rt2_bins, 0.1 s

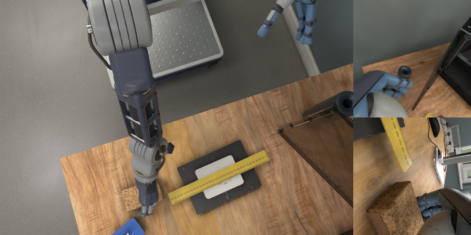R 819 -239 18, 3 -42 -91, 100 0 3, 81, tips 13 -10 103, 18 89 104, 3 88 105, -10 89 102. L 617 139 415, 73 -43 -53, -27 -89 35, 81, tips 13 10 103, 18 -89 104, 3 -89 105, -11 -90 102. Camera 787 -130 953, -16 6 -99, 32 95 0

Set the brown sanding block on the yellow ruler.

0 128 128 128 128 128 128 0 128 128 128 128 128 128 128 128 128 128 128 128 128 128 128 128 128 128 0 128 128 128 128 128 128 128 128 128 128 128 128
